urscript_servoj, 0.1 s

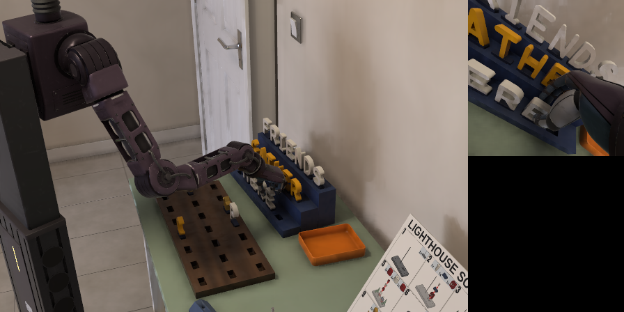R joints 5 27 -7 86 17 -49 31, 494 -291 83, 10 14 -99, 94 -34 4, 26, tips 13 20 104, 20 58 106, 5 59 105, -8 33 53, -18 33 48. Torso joints 809. Base. Camera -541 -1447 1063, 54 69 -48, 77 -64 -4
servoj([0.0848, 0.4685, -0.1173, 1.4980, 0.2880, -0.8511, 0.5434])
rq_move(171)
set_thumb([0.013, 0.020, 0.104])
set_index([0.020, 0.058, 0.106])
set_middle([0.005, 0.059, 0.105])
set_ring([-0.008, 0.033, 0.053])
set_little([-0.018, 0.033, 0.048])
set_torso([0.809])
set_base([0.000, 0.000, 0.0000])

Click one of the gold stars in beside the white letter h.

rq_move(172)
set_index([0.020, 0.059, 0.105])
set_middle([0.005, 0.058, 0.105])
set_ring([-0.008, 0.033, 0.056])
set_little([-0.017, 0.033, 0.049])
set_base([0.000, 0.000, 0.0001])
